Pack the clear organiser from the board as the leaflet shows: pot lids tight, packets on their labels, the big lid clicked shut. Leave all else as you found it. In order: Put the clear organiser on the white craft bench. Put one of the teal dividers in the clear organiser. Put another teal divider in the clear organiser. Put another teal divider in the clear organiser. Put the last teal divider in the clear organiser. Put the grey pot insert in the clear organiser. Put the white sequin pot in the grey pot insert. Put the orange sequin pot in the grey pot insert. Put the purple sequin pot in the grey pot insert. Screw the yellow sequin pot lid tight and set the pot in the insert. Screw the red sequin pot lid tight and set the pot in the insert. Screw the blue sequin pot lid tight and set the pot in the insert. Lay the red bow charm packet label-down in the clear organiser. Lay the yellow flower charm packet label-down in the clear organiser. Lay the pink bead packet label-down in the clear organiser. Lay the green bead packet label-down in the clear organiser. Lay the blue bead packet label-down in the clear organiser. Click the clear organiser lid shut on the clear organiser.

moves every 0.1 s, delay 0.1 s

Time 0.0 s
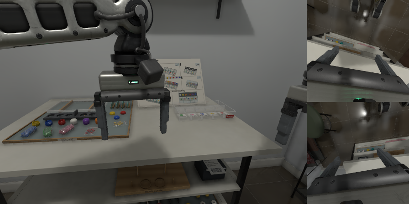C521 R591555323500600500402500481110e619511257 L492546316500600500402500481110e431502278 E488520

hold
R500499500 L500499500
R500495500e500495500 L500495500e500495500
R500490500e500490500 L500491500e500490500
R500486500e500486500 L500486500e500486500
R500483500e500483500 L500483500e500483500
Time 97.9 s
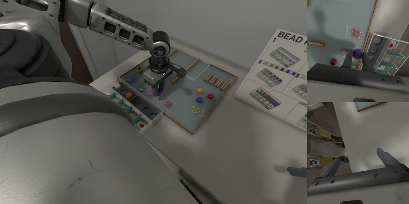C553 R577603258465586536571500570110e611529173 L504618347500600500431501427027e441531343 E550553

L471511472
L479515479
L490518490
L497515497
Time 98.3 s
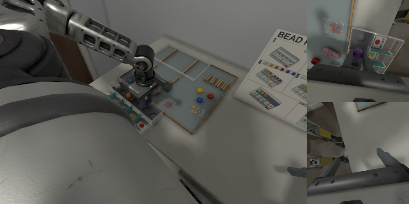C553 R577603258465586536571500570110e611529173 L493623337500600500432500427027e431532338 E550553

hold
L500502500
hold
hold
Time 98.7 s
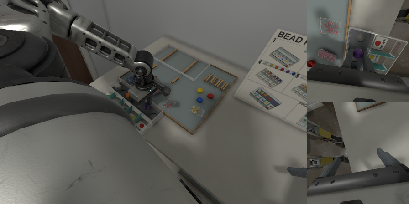C553 R577603258465586536571500570110e611529173 L493626336500600500431500427027e432533339 E550553

L501505501
L502511501
L501513501
L500511501
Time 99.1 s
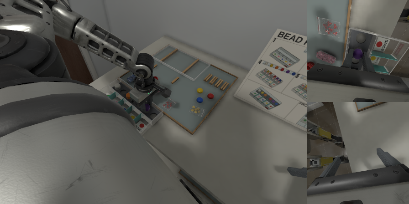C553 R577603258465586536571500570110e611529173 L494629337500600500431500427027e433534340 E550553

L500509500
L500506500
L500503500
hold
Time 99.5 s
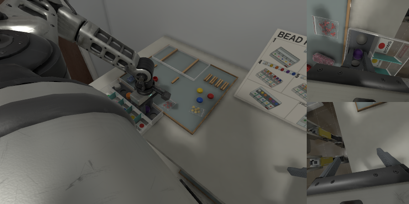C553 R577603258465586536571500570110e611529173 L493633337500600500431500427027e435535341 E550553

hold
L500501500500500500512
hold
hold
hold
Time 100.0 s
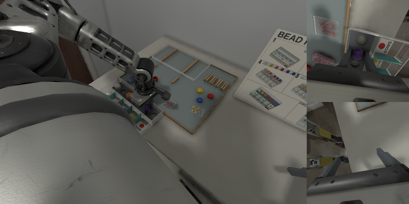C553 R577603258465586536571500570110e611529173 L493633337500600500431500427039e436535341 E550553

L500494500
L500485500
L502477501500498500500
L505475502500494500500
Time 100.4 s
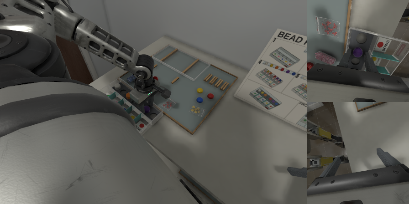C553 R577603258465586536571500570110e611529173 L493629337500600500432500427039e434534340 E550553

L512479505500485500500e502493502
L521486509500473500500e515495508
L527493513499465500500e523498511
L529497514499462500500e526501511
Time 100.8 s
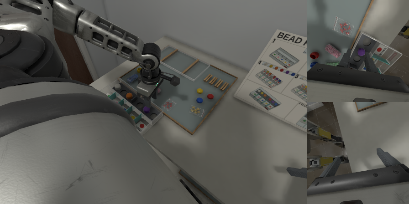C553 R577603258465586536571500570110e611529173 L500621340500600500456500410039e435532341 E550553

L530499514500462500500e530500511
L531500514500461500500
L531499515500460500500
L530500515500460500500
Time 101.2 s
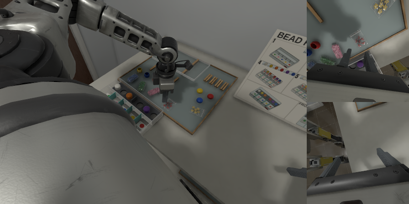C553 R577603258465586536571500570110e611529173 L513621346500600500513500401039e447533345 E550553

L530500514500460500500
L531500514500460500500
L531499515500460500500
L531500514500460500500e529503501
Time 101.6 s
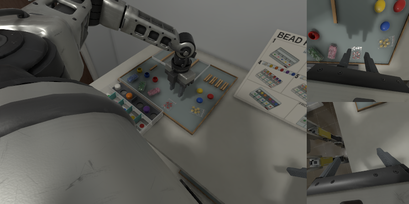C553 R577603258465586536571500570110e611529173 L527621352500600500567500425039e460535347 E550553

L531500514500460500500e532501500
L531500515501461500500
L530500515501461500500
L529501514500461499500
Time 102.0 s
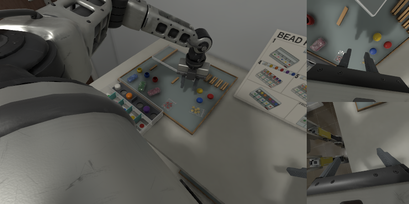C553 R576603258465586536571500570110e611529173 L540621358500600500597500476039e474536347 E550553

L529502513500462499500
L528504513500464500500
L524507511500470500500
L518510508500478500500
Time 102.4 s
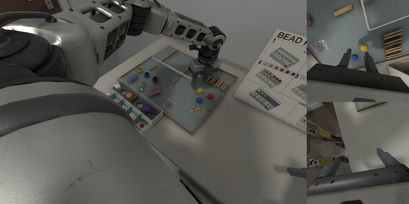C553 R576603258465586536571500570110e611529173 L552622364500600500595500531039e487539344 E550553

L510510505501487500500
L504505502501494500500
hold
hold
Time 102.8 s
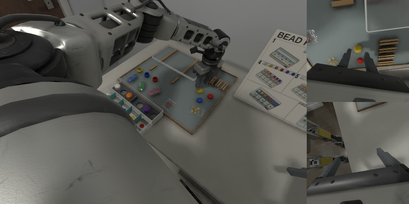C553 R577603258465586536571500570110e611529173 L556625365500600500588500547039e494543341 E550553

L500507500
L501514500
L501518499
L501516499
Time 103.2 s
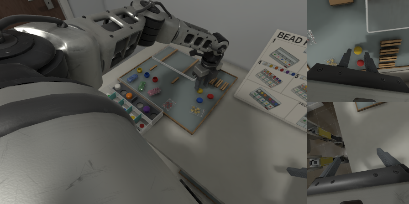C553 R577603258465586536571500570110e611529173 L556629365500600500589500547039e495544341 E550553

L500513500
L500509500
L500505500
hold
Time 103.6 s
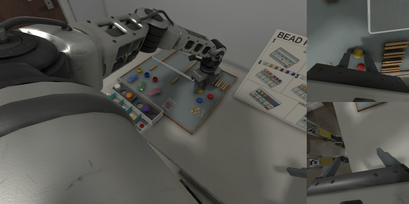C553 R577603258465586536571500570110e611529173 L556634365500600500589500546039e497548339 E550553

hold
hold
L500500500500500499461
hold
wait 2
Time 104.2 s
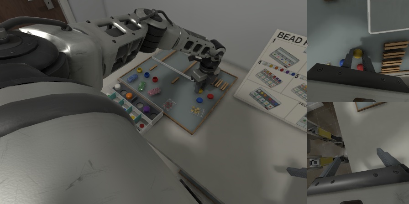C553 R577603258465586536571500570110e611529173 L556634365501600500589499546027e496548339 E550553

L500495500
L500485500
L498475501500499500500
L494469503500497501500
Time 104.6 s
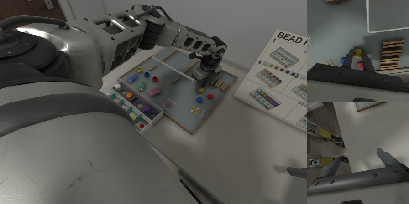C553 R577603258465586536571500570110e611529173 L556630365501600500589499546027e495546340 E550553

L484470508500491501500
L472475514499483500500
L462482518499477500500
L456488521499474500500
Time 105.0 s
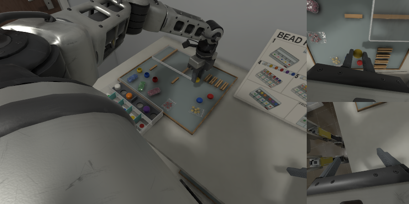C553 R576603258465586536571500570110e611529173 L547618370500600500579499562027e486539345 E550553

L454493522499473500500e462491506
L453497523499472500500e466493504
L453499523500471500500e467496502
L452499523500471500500e467498500
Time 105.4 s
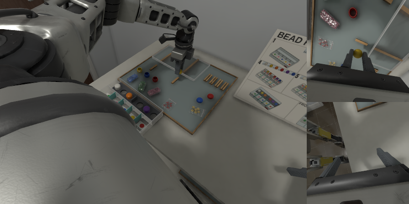C553 R577603258465586536571500570110e611529173 L528615379501600500547500588027e470535348 E550553

L452499524500471500500e469498498
L453498524500471501500e474497497
L453499523500472501500
L454500523500473500500
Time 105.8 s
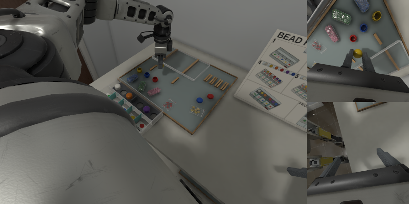C553 R577603258465586536571500570110e611529173 L507615390500600500505500600027e456534347 E550553

L455501522500473500500
L457502521500474500500
L463504518500478500500
L472507514500483500500
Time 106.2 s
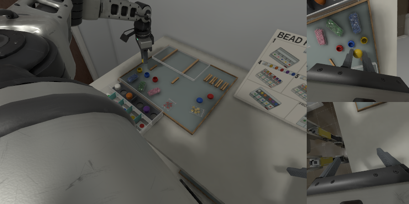C553 R577603258465586536571500570110e611529173 L488615399500600500466500594027e448534345 E550553

L484506509500490500500
L494503504
hold
hold
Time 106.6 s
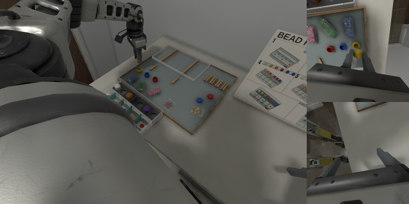C553 R577603258465586536571500570110e611529173 L482617402501600500454500589027e447535345 E550553

L500509497
L501518494
L501523495500499500500
L501522497
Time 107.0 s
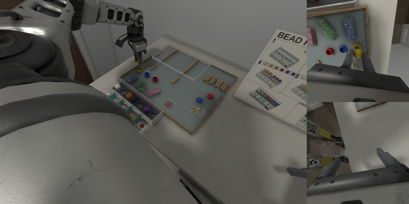C553 R577603258465586536571500570110e611529173 L482622401500600500454500589027e447537345 E550553

L500517499500500500500
L500512500
L500509500
L500507500
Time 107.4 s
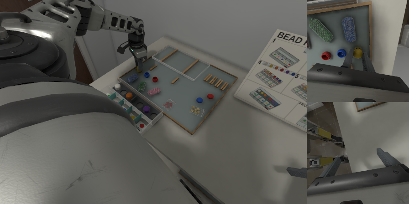C553 R577603258465586536571500570110e611529173 L482629400500600500454500589027e450540345 E550553

L500506500
L500506500
hold
hold
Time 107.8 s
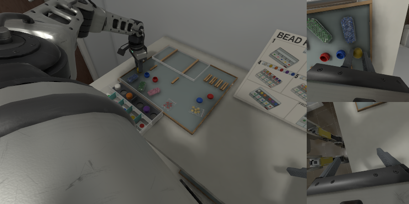C553 R577603258465586536571500570110e611529173 L482631401501600500454500589027e451541346 E550553

L500506500500514500500
L500506500500528500500
L500506500500539500500
L500506500500547501500
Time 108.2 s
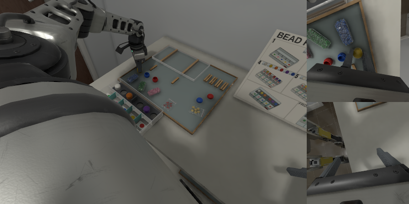C553 R577603258465586536571500570110e611529173 L482631401501600500479500598027e451541346 E550553

L500506500500550501500
L500506499500550500500e502500500
L500506499500550500500
L500506499500551501500
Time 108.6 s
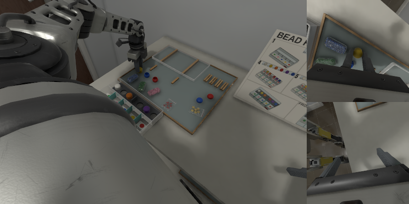C553 R577603258465586536571500570110e611529173 L482631401501600500549499587027e451542345 E550553

L500506499500551501500
L500506498500550500500
L499506498500550500500
L499506498500551501500
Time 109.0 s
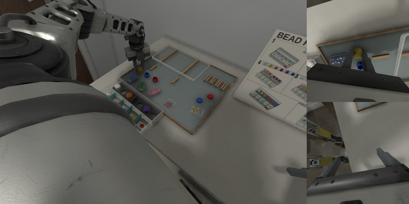C553 R577603258465586536571500570110e611529173 L483631401501600501595499532027e451542345 E550553

L499506498500551501500
L499506498500550501500
L498506499499550501500
L498506499499549501500
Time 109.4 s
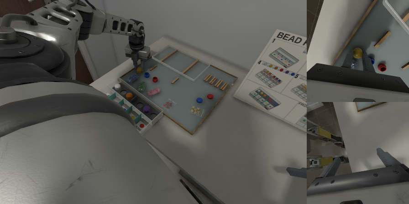C553 R577603258465586536571500570110e611529173 L483631401501600501591500459027e451543345 E550553

L498506499500544501500
L498506499500535501500
L498506499500520501500
L498506499500508501500
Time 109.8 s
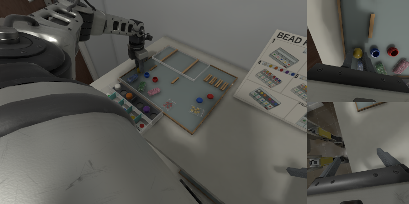C553 R577603258465586536571500570110e611529173 L483631401501600500555500416027e451544345 E550553

hold
hold
R500500501500500500460 L498497499
R500500501500500500460 L498487499
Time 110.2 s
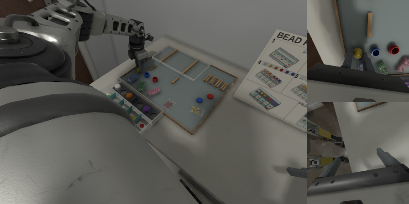C553 R577603258465586536571500570105e611529173 L483631401500600500552500415027e451544345 E550553

R500500500500500500460 L500478500
R500500499500500500478 L502474497499498499500
L510473486497491497500
L517475474494484496500e483485496
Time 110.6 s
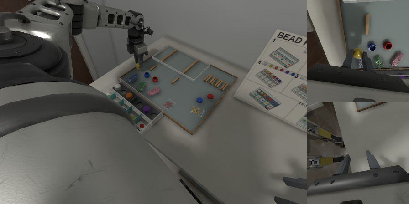C553 R577603258465586536571500570048e611529173 L483622399501600499554499416027e446540344 E550553

L523482464492478495500e485488496
L528490458490474494500
L530496455489472495500
L531499453488471496500
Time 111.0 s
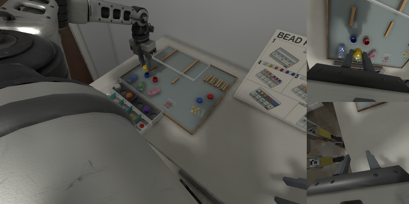C553 R577603258465586536571500570048e611529173 L494615383511599490579485440027e440535343 E550553

L531500453487472496500
L531500453485472497500
L531499454485472498500
R499500502 L532499454484473499500
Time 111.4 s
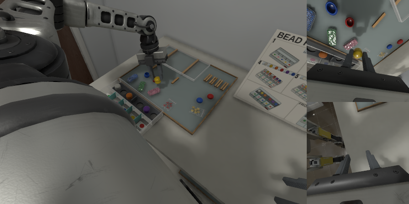C553 R577603258465586536571500570048e611529173 L505615365520596479594475476027e437535342 E550553

R493501511501500501500 L531499454483473499500
R487501523503500503500 L531499454483473500500e505502502
R480502536505500505500 L531499454482474501500e510501504
R474502544506500506500 L531499455481475502500
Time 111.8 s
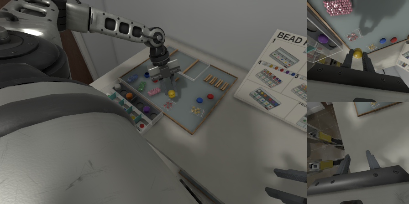C553 R573604265462584538571500570048e611530177 L521614343533588466593475527027e439536342 E550553

R472502548506500506500 L530499455481476503500
R472502549506500506500 L530499454480476504500
R472503548506500506500e493513545 L530498455479477504500
R472504547506501506500e490514543 L529498457480479504500
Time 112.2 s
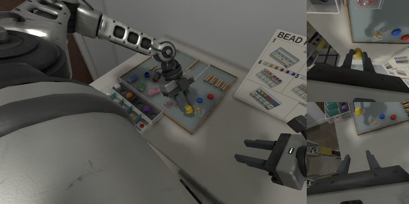C553 R561605285455577545571501571048e611536196 L534614323543579456577493563027e444538344 E550553

R473510543505501504500 L523499466483483504500
R474516537504500503500 L516499476488489503500
R478520528503500502500 L507500488494494502500
R482521520 L502500496
